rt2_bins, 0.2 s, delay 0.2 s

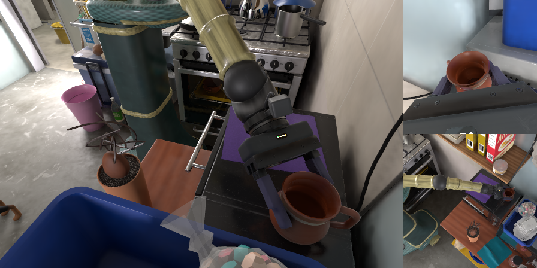R 613 -675 1102, 58 -70 -41, -77 -64 0, 74. Camera 526 -869 1409, -25 67 -70, 95 32 -3

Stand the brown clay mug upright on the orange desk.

0 126 130 137 128 128 128 107
